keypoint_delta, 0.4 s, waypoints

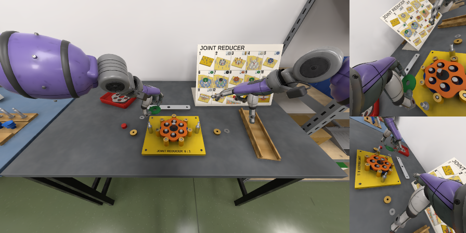R 230 296 326, 0 100 0, -71 0 71, 96, tips 25 -17 121, 27 143 98, 4 133 117, -10 35 63. L -85 324 359, 0 100 1, -50 0 -86, 28, tips 16 -18 107, 16 -76 108, 6 -45 63, -10 -43 56. Base. Head 0 45. Camera 417, 0 71 71, 100 0 0

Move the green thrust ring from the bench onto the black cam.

R500500500t500500500i500501499m500500500r500500501 L569510456508500511493500484t500494499i501504499m500501501r500500500 B500500500 E501500
